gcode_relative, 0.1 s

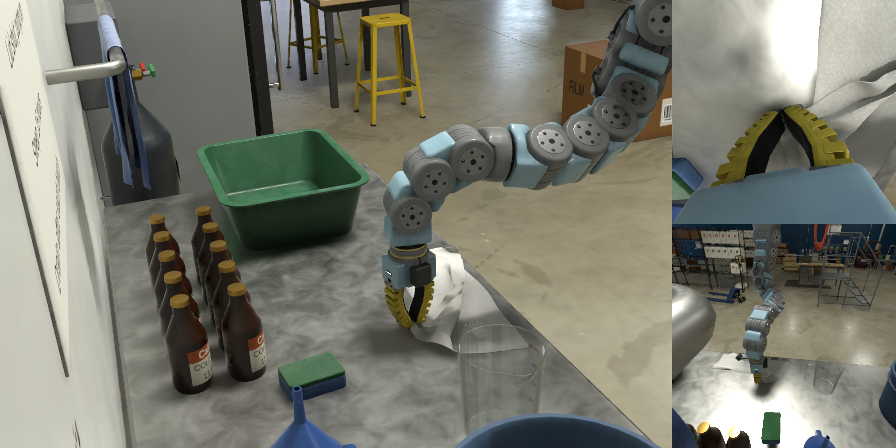R 302 505 9, 0 0 -100, -26 -97 0, 0. Base. Camera -554 1423 783, 68 -60 -42, -68 -73 -7

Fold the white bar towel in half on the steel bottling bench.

G91 G1 X-8.0 Y0.5 Z14.3 A0.1 B0.0 C-4.2 S0.0
